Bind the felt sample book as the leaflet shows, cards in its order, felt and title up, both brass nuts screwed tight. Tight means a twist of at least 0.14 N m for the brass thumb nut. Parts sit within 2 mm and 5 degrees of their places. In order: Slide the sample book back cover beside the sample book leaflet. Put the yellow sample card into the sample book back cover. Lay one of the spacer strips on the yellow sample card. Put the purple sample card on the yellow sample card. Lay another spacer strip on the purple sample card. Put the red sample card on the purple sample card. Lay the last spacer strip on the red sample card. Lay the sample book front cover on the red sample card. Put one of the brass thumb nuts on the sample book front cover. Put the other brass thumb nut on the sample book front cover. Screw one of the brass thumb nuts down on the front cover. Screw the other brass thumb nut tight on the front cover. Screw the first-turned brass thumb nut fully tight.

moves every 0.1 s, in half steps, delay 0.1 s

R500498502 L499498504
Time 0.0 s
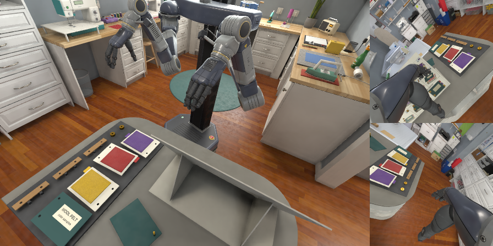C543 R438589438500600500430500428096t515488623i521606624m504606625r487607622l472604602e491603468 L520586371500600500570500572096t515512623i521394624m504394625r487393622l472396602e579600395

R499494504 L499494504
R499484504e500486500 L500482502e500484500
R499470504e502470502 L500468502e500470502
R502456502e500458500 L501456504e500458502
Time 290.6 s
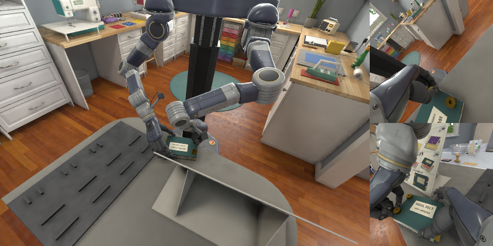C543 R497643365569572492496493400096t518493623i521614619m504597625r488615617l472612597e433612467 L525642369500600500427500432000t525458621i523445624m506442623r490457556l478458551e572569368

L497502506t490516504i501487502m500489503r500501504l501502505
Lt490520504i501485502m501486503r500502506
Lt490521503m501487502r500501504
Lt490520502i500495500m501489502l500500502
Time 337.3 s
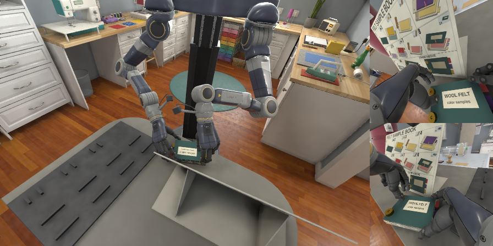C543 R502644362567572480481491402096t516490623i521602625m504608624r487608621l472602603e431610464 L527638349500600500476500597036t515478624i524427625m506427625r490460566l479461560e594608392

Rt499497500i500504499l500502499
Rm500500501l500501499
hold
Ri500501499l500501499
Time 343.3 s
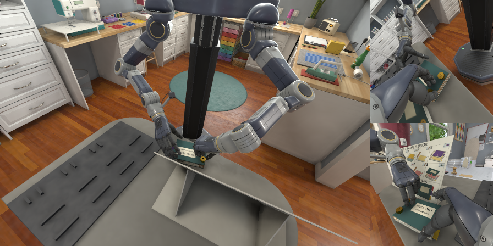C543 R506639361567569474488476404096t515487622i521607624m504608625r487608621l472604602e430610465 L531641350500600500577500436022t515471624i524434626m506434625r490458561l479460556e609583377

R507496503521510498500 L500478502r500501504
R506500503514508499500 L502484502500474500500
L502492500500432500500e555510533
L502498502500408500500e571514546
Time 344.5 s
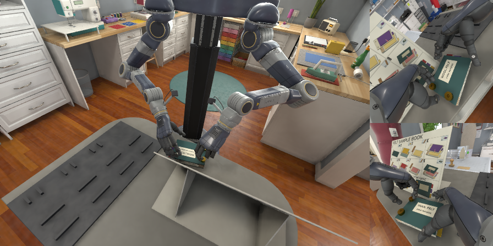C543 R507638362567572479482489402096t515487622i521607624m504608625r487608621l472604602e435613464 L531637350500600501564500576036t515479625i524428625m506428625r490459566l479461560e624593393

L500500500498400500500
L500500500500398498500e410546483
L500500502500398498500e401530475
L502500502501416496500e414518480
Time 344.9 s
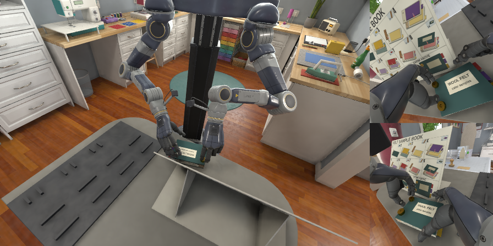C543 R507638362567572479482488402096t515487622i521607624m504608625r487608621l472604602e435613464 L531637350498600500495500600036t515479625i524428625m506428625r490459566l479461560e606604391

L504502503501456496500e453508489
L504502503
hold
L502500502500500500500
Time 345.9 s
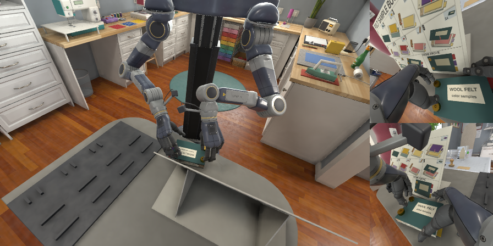C543 R507638362567572479482488402096t515487622i522607624m504607625r487603622l472604603e435613464 L531637350499600500476500597036t515479625i524428625m506428625r490459566l479461560e600605389

Rt500501501r503443454l507437474
Ri501500500r502471453l505456453
Rr501494473l503483462
hold
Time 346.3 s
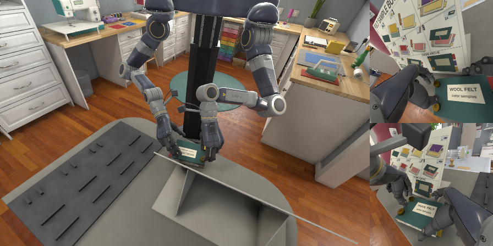C543 R507638362567572479482488402096t515489623i523606624m506607625r490539574l479538571e435613464 L531637350500600500476500597036t515479625i524428625m506428625r490459566l479461560e600605389

Rl500501494
R504500499t500507501i500488501m501492500r500501496l500501496 L500498500
R511502494500502500500t500512501i500483501m501487500 L499498494
R516502491500504500500t500512501i500486501m500487500 L496498489
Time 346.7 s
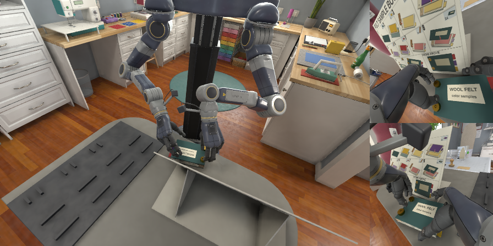C543 R507639361567572479481488402093t515492624i524598625m506602625r490540568l478539560e436615463 L531637350500600500476500597036t515479625i524428625m506428625r490459566l479461560e600605389

R518504489500506500500t500512500i500487500m500487500 L496498487
R518506491500506500500t500511500i500487500m500488500 L496498487
R511508494t500512500m500488500 L496498487
R507510497t500511500m500490500 L498498491
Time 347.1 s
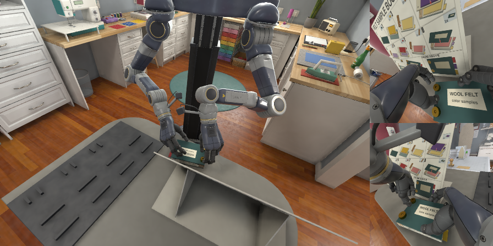C543 R511640359566571477478489403064t515506625i524582625m506587625r490541566l479539560e442618463 L530637347500600500476500597036t515479625i524428625m506428625r490459566l479461560e599604388

R502510500t500503500m500499500 L499498496
R502508502i500499500m500498500
R500508502t499501500i500499500
R502508502500500502500t499509499i500495500m500494499r500500498l500500498
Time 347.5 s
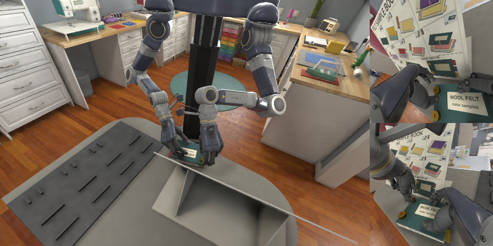C543 R511641359566571476478489403049t517515624i524577625m506580625r490541566l479539560e443619463 L530637345500600500476500597036t515479625i524428625m506428625r490460566l479461560e599603388

R502510502t499517497i499491499m500490498r500500497l501500497
Rt499520497i499491499m500489498r500500497
Rt499511498i500496499m499493499r500500497l501501497
Rt499500500i500502500m499499500r500500497
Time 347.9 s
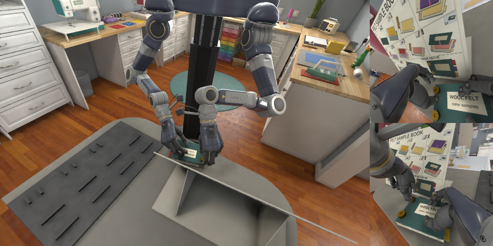C543 R511642359566571476478488403023t517532622i523568624m507571623r490541563l479539557e443619463 L530637345499600500476500597036t515479625i524428625m506428625r490460566l478461560e599603388

Rt498484502i501509501m499508502r500500503l500500503
Rm499509503l500499504
Rt498485502m499509503
Rt497488501m500507502
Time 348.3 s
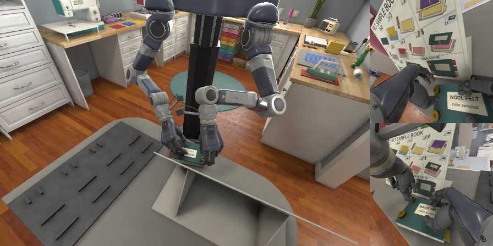C543 R511642359566571476478488403038t517523623i524576625m506576625r490540565l479539559e443619463 L530637346499600500476500597036t515479625i524428625m506428625r490460566l478461560e599603388

R500508502t497489501
Rt496489501
R502510502t495490501
R502512502t494491501
Rt493491501m499502501
Rm499501501
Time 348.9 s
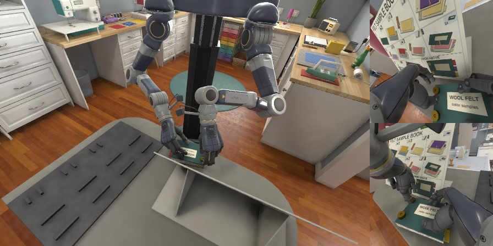C543 R511642359566571476477488403045t518518625i524577625m507579626r490541566l479539559e443619463 L530637346500600500476500597036t515479625i524428625m506428625r490460566l479461560e599603388

Rt492491500
hold
Rt491490499m499500500
L502502502
Rt490490499m499499500 L502510502
L502516500
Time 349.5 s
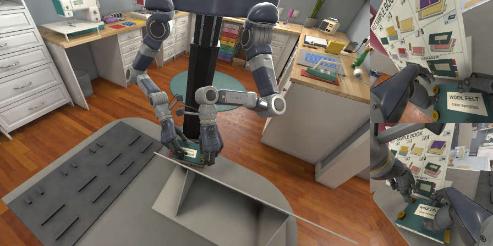C543 R511641358566571476477488403046t517517624i524577625m506579626r490540566l478539559e443619463 L530638346499600500476500597036t515479625i524428625m506428625r490460566l478461560e599604388

Rt489491499 L504518501
L504516503
Rt489491500m500498500
Rt488491500 L500502500
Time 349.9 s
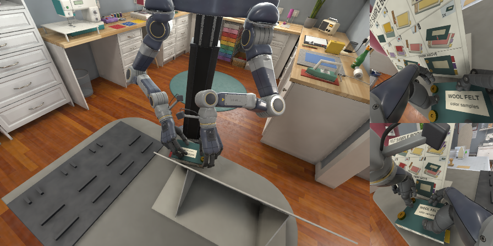C543 R511641358566571475477488403046t517517624i524577625m506578626r490540566l478539559e443619463 L530641346499600500476500597036t515479625i524428625m506428625r490460566l479461560e599605390

hold
Rt492495500
Rt497501500
Lt500491500i500507500m500506500
Rt497502500 L502500500t500486500i500512500m500512500
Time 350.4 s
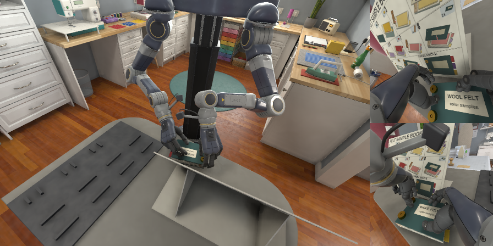C543 R511641359566571476477489403048t515514625i524577625m506577626r490540566l478539559e443618463 L530641346500600500476500597036t515479625i524428625m506428625r490460566l479461560e599605390

L502502500i500512500m500512500
R502514500t496502499 L502502502t500500499i500506500m500505500
Rt496502499 L502502500500516500500t500497499i500501500e518494499
Rt496503499m499497499 L502504498500554500500t501492498i499502499m500502499l500500499e556484506
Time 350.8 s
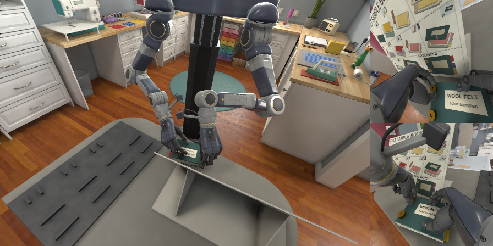C543 R511642359566571476478488403048t516515624i524577625m507578626r490540566l479539559e442618463 L530641346499600500477500597017t515470625i524439626m506438625r490460566l479461560e601605390

Rt495503500 L500502500500588500500t501488497i499504498m500504498r500500497l501500497e583476514
L502504502500602500500t501486496i499505498m500505498e589464515
L502504500500602500500t498487496r500500497l501500497e582450507
L502502500500598500500t498490497r500500497l500500498e566438494
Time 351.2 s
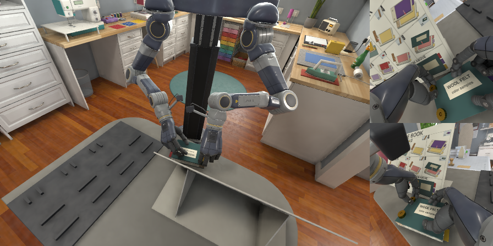C543 R511642359566571476478488403045t516517624i524577625m506577625r490540566l478539559e442618463 L530642346500600501540499592009t518464623i523441624m506440624r490460563l478461557e618597391

Rm499497500 L502502502500594502500l501499498e548430483
L502502500500586502500r500500497l500499498e529434477
Rt494502499 L500502500500580502500m500504498r500500497l501499498e509452475
L498502500500578502500e492476478
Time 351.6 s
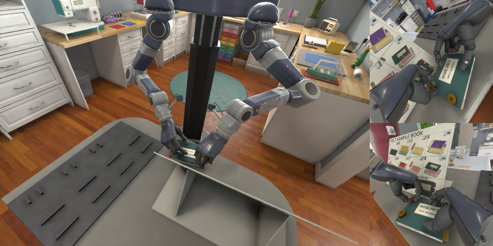C543 R511642359566571476478488403044t516517624i524577625m506577625r490540566l478539560e443618463 L530642346501600500588499547006t518462623i523443624m506440624r490460560l478460554e625583387

Rt494500500 L498500500500578502500i500502500r500499497l500499498
Rm500499501 L498500500500584500500
L500500502500592500500
Rt494498500 L497502504502600500500t498492497i499501499r499499499l500499499e429494458
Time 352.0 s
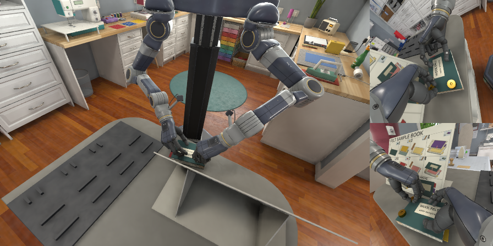C543 R511642359566571476478488403042t516519624i524577625m506576625r490540566l478539559e443619463 L530642346501600500600499497005t518462623i523444624m506439624r490459557l477459552e620583383

L497502506502598500500m500507498e419484454
Rt495497500m499500500 L495500503502564502500t498492498i500501500r500498499l501500499e441486468
Rt495496500
Rm499501500 L497498504500504500500
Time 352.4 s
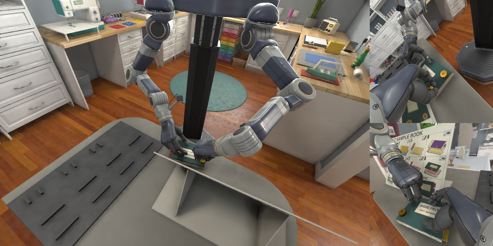C543 R511642359566571476478488403042t516519624i524577625m507576625r490540566l478539560e443619463 L530642346500600500578500437002t520461623i523446623m506442624r490458556l477458551e606580375

Lt497493498i500501500m500504499l501500500
Rt495495500 Lt497494498i500502499m500504499
L498500500500500500500
Lt498499500i500501500m500501500r499500500
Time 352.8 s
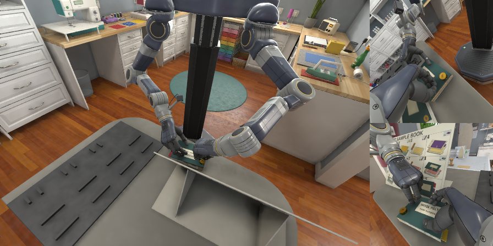C543 R511642359566571476478488403043t516519624i524577625m506577625r490540566l478539559e443619463 L530642347500600500578500437000t518456622i523445624m506445623r490457556l477458551e606580375

Rt495494501 Lt498507501i500494501m500495501r499502503l502501503
Rt494494501 L500496500t497518503i501486502m500487502r499501505l501501504
L500490500t497523503i500483501m500484502r500502506l502502507
Rt494493500 L500484500t497522502m500488501
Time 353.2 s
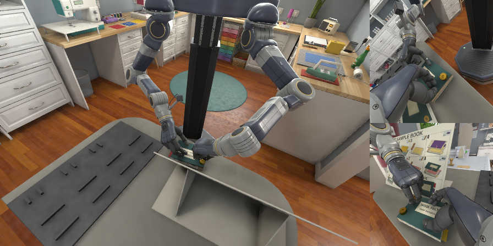C543 R511642359566571476477488403043t516519625i524577625m506577625r490540566l479539559e443619463 L530641347500600500577500437020t517469624i524434625m506433625r490458560l478460555e606580375

Rm500501501 L500480500t497516500i500494500
Rt493492500 L500484500500484500500t499505500r500500502l500500502
L500492500500444500500t500499500r500500502
L500498500500412500500r500500502e572510538
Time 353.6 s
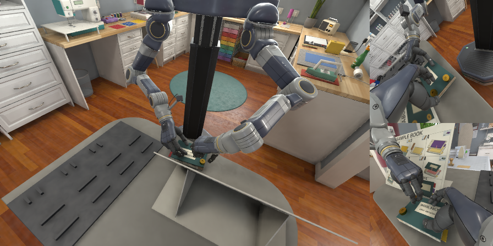C543 R511642358566571476477488403043t516518625i524577625m506576625r490540566l479539559e443619463 L529638346500600500588500452039t515481624i524428625m506428625r490459564l478461559e611581377

Rt493492499 L502498502500404500500r500500502e570500540
Rt492492499 L502498502500408500500t500499500e557494533
L500500502500416502500r500501501e543490522
Rt492492500m499502501 L498500502500424502500e527506521
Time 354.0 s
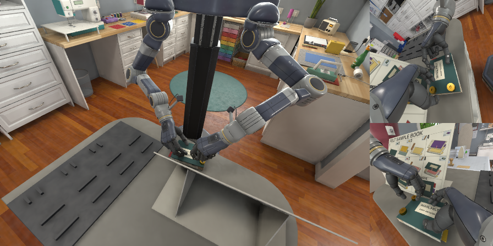C543 R511642358566571476477488403044t516518624i524577625m507576625r490540566l479539559e443619463 L530638346500600500598500518036t515479624i524428625m506428625r490459566l478461560e624579384

L498498500500426500500e510530524
Rt492491500 L500500500500424500500e496542522
L502500500500418500500
Rm500503500 L502500498500412500500
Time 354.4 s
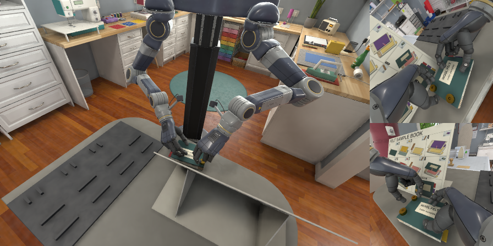C543 R511642358566571476477488403044t516517624i524577625m506576625r490540566l479539559e443618463 L530638346500600500573500569036t515479624i524428625m506428625r490460566l478461560e624587389

Rt492491500 L501498496500404500500
L500500498500398498500e423550488
L502502500500396498500e410538479
L504502501500398498500e406520472
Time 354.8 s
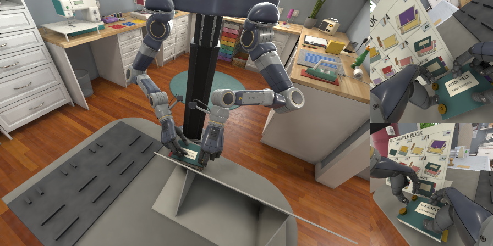C543 R511642358566571476477488403044t516518624i524577625m506577625r490540566l479539559e443619463 L530637346498600500508500600036t515479624i524428625m506428625r490460566l478461560e609598388

Rt491490500 L504502503500428498500e431506477
hold
Rm499502501 L504500503501494496500
hold
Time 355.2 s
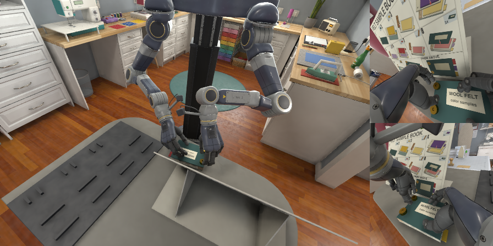C543 R511642358566571476477488403045t516517624i524577625m506577625r490540566l479539559e443619463 L530638346499600500476500597036t515479624i524428625m506428625r490460566l478461560e601599385

hold
R500514508 L497502504
R502514513502498502500m500501501 L495502505
R501514514502496502500
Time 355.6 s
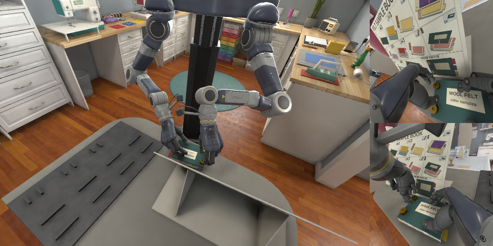C543 R511642359566571476477488403045t516518624i524577625m506579626r490540566l479539559e443618463 L530638346500600500476500597036t515479624i524428625m506428625r490460566l478461560e600599384

R499516514502494502500t490489499
R499516514m500497500
R500518512t489488499
R499520508t489487499m499495499
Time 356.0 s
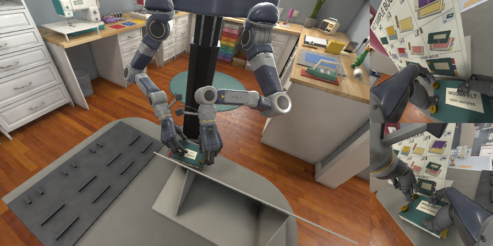C543 R511642361567571477480488403045t516519624i524577625m507581626r490540566l479539559e440617464 L530638346500600500476500597036t515479624i524428625m506428625r490460566l478461560e600599384

R499522504501498504500m499495499
Rt488486499m499494499
hold
Rm499494499
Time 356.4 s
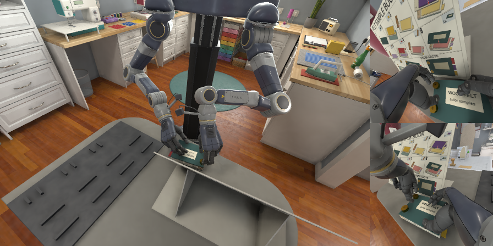C543 R511642361567570477480487403045t517518624i524577625m507578626r490540566l478539559e440617464 L530638346500600500476500597036t515479624i524428625m506428625r490460566l478461560e600599384

R501522506t487487499
hold
R499522504t486487499 L499500496
R498522502m498495499 L498500487
R498522500 L499504486
R496524499t485488499 L498508487
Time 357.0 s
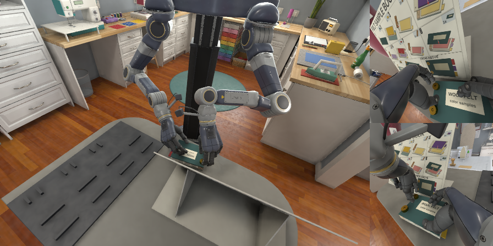C543 R511642360567570477480488403045t516516624i524577625m506576625r490540566l479539559e439617463 L529638345500600500476500597036t515479624i524428625m506428625r490460566l478461560e599599384

L500514492
Rt485490499m499499500 L501516496
R497524504
Rt484491499 L500504500
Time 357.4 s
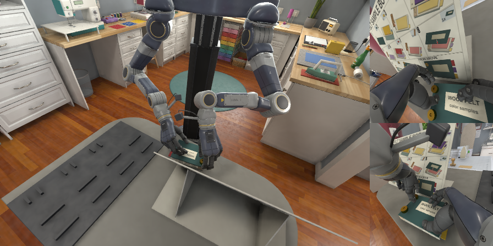C543 R511641360568570478480488403045t516515624i524577625m506574625r490540566l479539559e439616463 L529641343500600500476500597036t515479624i524428625m506428625r490460566l478461560e599600384

Rm499500500
Rt484492499m500501500
Lt500496500i500504500m500505500
Rt484492499 L500500502t500489500i500512500m500512500
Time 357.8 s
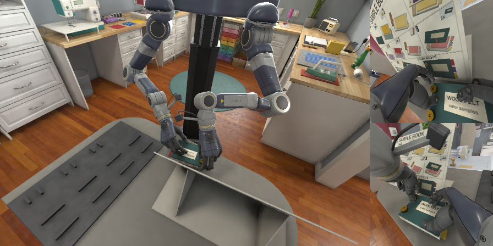C543 R511642360568570478480488403045t517516624i524577625m506575625r490540566l479539559e439616463 L529641343500600500476500597035t515478624i524428625m506429625r490460566l478461560e599600385

Rm499501501 L500502502t500489500i500512500m500512500
Lt500490500i500506500m500506500
Rm499502501 L502502500500506500500t500501500
Rt486494498 L500502498500542500500t500497499i499503499m500503499l501500499e544488506
